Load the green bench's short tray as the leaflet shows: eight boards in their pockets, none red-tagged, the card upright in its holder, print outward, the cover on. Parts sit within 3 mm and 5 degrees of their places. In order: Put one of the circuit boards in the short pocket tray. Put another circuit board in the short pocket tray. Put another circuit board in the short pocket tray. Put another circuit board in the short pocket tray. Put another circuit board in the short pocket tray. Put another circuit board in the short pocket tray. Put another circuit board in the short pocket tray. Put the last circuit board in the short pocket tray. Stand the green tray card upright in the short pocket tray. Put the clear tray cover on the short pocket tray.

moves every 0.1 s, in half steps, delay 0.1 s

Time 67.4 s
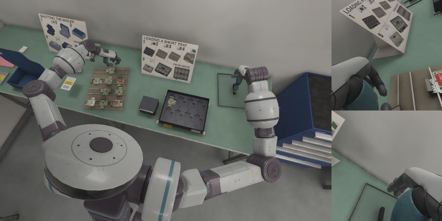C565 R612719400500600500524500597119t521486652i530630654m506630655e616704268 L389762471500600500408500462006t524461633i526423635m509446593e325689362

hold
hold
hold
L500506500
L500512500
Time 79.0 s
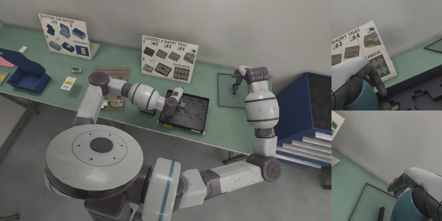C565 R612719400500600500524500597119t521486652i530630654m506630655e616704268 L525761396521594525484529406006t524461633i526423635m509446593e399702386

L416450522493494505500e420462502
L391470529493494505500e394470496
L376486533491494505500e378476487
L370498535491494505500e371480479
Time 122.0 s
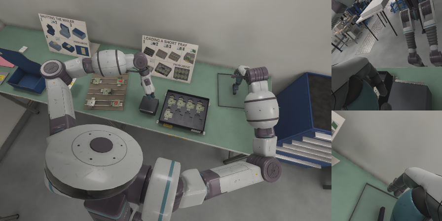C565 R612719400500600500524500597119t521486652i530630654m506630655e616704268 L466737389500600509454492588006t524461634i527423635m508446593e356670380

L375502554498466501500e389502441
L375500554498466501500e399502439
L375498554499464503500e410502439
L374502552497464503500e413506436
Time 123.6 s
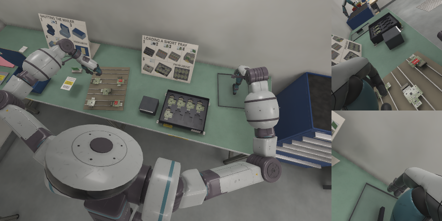C565 R612719400500600500524500597119t521486652i530630654m506630655e616704268 L365737431491600502401491512006t524461634i527423635m508446593e301674337

L409520542501474504500e494504489
L433532531503482503500
L459554517501490504500
L480564509
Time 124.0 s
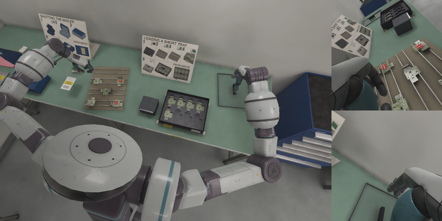C565 R612719400500600499524501597119t521486652i530630654m506630655e616703268 L347742438490599500401490495006t524461634i527423635m508446593e299674334

L492570507
L495570504
L494562502
L494554502e504506505
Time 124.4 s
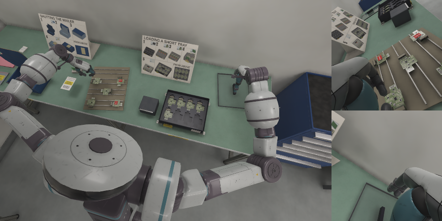C565 R612719400500600500524500597119t521486652i530630654m506630655e616703268 L345756439489599500401489495006t524461634i527423635m508446593e300678336

L496538501502500499500
L499524503
L500510500
hold
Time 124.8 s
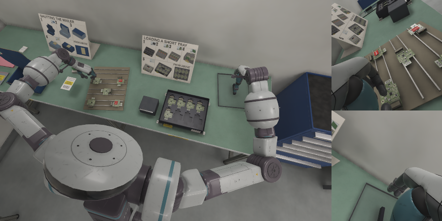C565 R612719400500600500524500597119t521486652i530630654m506630655e616703268 L344763440489599501401489495006t524461634i527423635m508446593e301679337

hold
hold
L500506500
L500512500
L500520500
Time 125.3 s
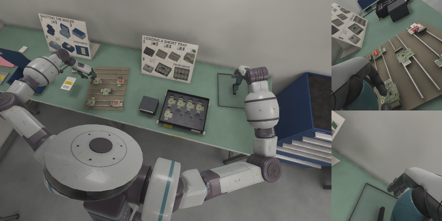C565 R612719400500600500524500597119t521486652i530630654m506630655e616703268 L344763439489599501401489494006t524461634i527423635m508446593e301680337

L500526500
L500532500
L500532500
L500524500
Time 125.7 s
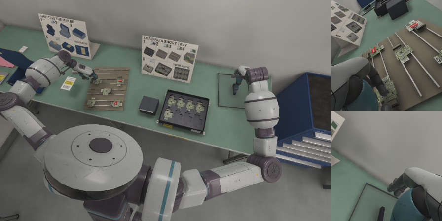C565 R612719400500600500524500597119t521486652i530630654m506630655e616703268 L344768439489599501401489495006t524461634i527423635m508446593e302681338

L500518500
L500510500
L500506500
hold
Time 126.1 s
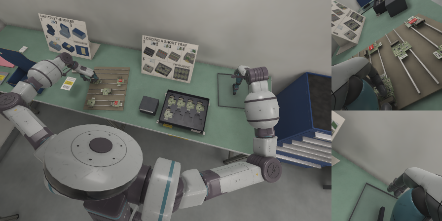C565 R612719400500600500524500597119t521486652i530630654m506630655e616703268 L344772439489599501401489494006t524461634i527423635m508446593e302682338

hold
Lt500498500i500502500
Lt500495499i500505500
hold
Lt500496500i501505500
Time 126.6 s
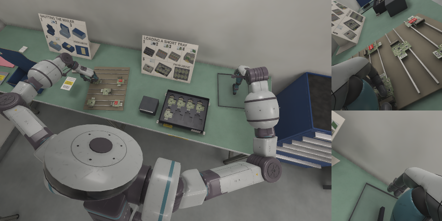C565 R612719400500600500524500597119t521486652i530630654m506630655e616703268 L344772439489599501401489494003t524459633i527425635m508446593e302683338

Lt500497500i501505500
Li501505500
Lt500500499i500501499
L500502500t500498498i500502498m500500497
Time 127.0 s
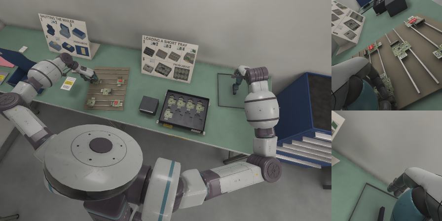C565 R612719400500600500524500597119t521486652i530630654m506630655e616703268 L344772439489599501401489494000t524457634i527429636m508446593e302682338

Lt501497498m501501496
Lt501496498i501504498m501500496
Lm500500496
Lm500500496
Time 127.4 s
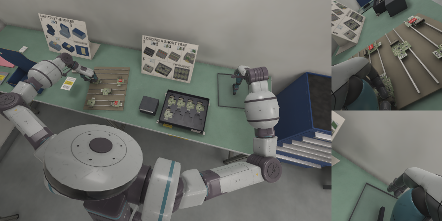C565 R612719400500600500524500597119t521486652i530630654m506630655e616703268 L344773439489599501401489494000t524457633i527429636m509446589e302683338

Lm500500496
hold
L500498500m500500497
L500496500
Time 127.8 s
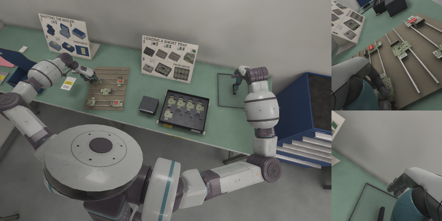C565 R612719400500600500524500597119t521486652i530630654m506630655e616703268 L344773439489599501401489494000t524457633i528429636m509446584e302683338

L500490500m500499497
L500484500
L502468499500502500500
L504450499500504500500
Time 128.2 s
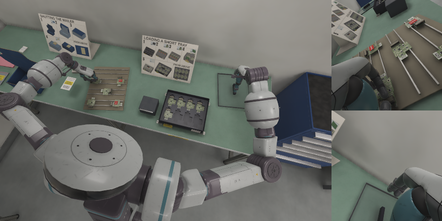C565 R612719400500600500524500597119t521486652i530630654m506630655e616703268 L344771439489599501401489495000t524457633i528429636m509445581e302682338

L509428497500512500500e497476497
L516412492499520498500e500470500
L537408484499528498500e502478506
L563420475499532498500e505482509
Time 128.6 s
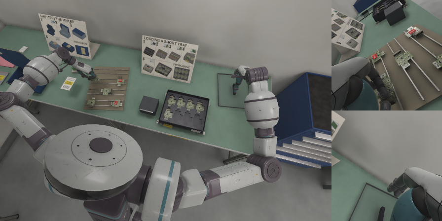C565 R612719400500600499524501597119t521486652i530630654m506630655e616704268 L346758439490599502401490502000t524457633i528429636m509445581e301678337

L589452463499536498500e509490514
L612468457499536498500e513490517
L626494448499536498500e517496524
L631500446499536498500e524496532
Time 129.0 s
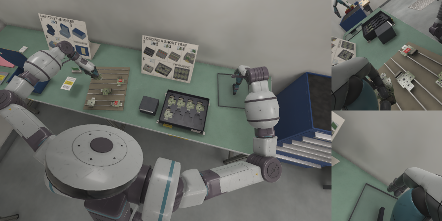C565 R612718400500600500524500597119t521486652i530630654m506630655e616704268 L362746432492600505404491525000t524457633i528429636m509445581e302675339

L632496447499536498500
L631500446499536498500
L632504443501536497500e541502549
L631500446501536497500e546496551
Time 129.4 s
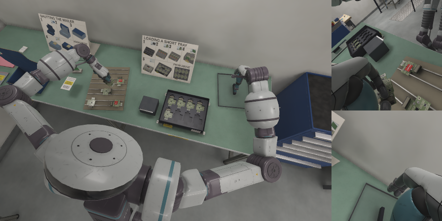C565 R612719400500600500524500597119t521486652i530630654m506630655e616704268 L389746422494600507413491548000t524457633i528429636m509445581e308675346

L631498446502536499500e552494554
L631498446502536499500e559498557
L631502444502536499500e570498562
L629500446502536499500e577498564
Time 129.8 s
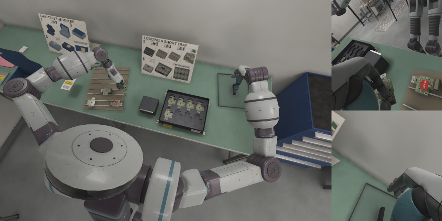C565 R612719400500600499524500597119t521486652i530630654m506630655e616704268 L415746411496599510427490568000t524457633i528429636m509445581e318674356

L629500446502536499500e585496565
L631500446502536499500e594498564
L631498446502536499500e602496563
L631500444503536501500e609498560
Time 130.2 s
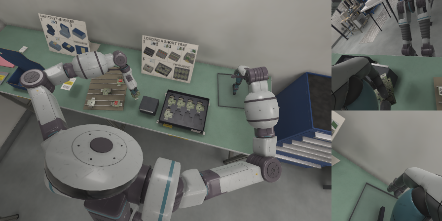C565 R612719400500600500524500597119t521486652i530630654m506630655e616704268 L442746401499599513447488584000t524457633i528429636m509445581e335673369

L629502446504536501500e619498557
L632498447504534501500e620494550
L629500446504534501500e632496545
L631498444504536501500e635496538
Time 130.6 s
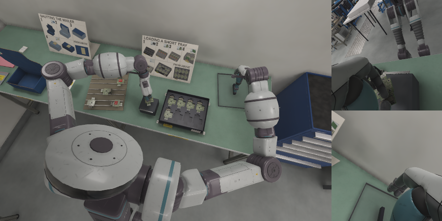C565 R612719400500600499524500597119t521486652i530630654m506630655e616704268 L468746390501599515469486594000t524457633i528429636m509445581e358673381

L631498444505536502500e643496531
L631500444505536502500e651498522
L628504447505534502500e647500512
L620506450505532502500e644498503
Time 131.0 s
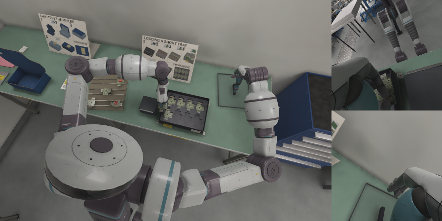C565 R612719400500600499524501597119t521486652i530630654m506630655e616704268 L495746379503598518494483598000t524457633i528429636m509445581e387672388

L601518457505526502500e625506497
L577532467504520501500e593516493
L552544479502512499500e557524494
L527550488e535526496
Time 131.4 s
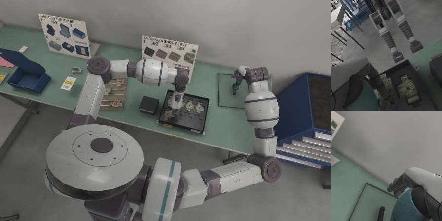C565 R612719400500600499524501597119t521486652i530630654m506630655e616704268 L516750371504598520513480597000t524457633i528429636m509445581e413673388

L513546495
L506532498
L504516499
hold
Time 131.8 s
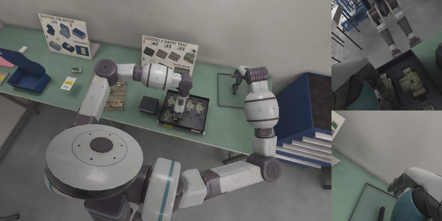C565 R612719400500600500524500597119t521486652i530630654m506630655e616704268 L520758369505598520515480597000t524457633i528429636m509445581e418678387

hold
hold
L500502500
L500506500499498498500
